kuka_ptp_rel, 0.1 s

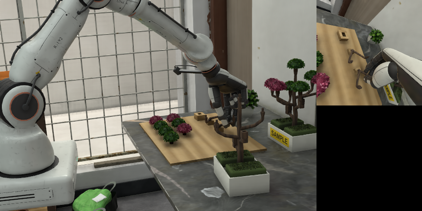R joints -25 34 91 -14 24 -20, 705 285 52, 8 -25 -97, 76 64 -10, 4, tips 22 51 176, 34 77 178, 9 77 178, -14 57 93, -30 56 84. Torso joints 430. Base. Camera 289 -1169 544, 11 96 -27, 99 -13 -6

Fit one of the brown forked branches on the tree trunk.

PTP_REL {A1 0.24, A2 0.09, A3 -0.30, A4 1.35, A5 0.52, A6 -1.49}
GRIP(0.0)
SET_thumb({thumb_x 0.0, thumb_y 2.5, thumb_z -0.8})
SET_index({index_x -0.1, index_y -1.1, index_z -0.7})
SET_middle({middle_x 0.0, middle_y -1.1, middle_z -0.4})
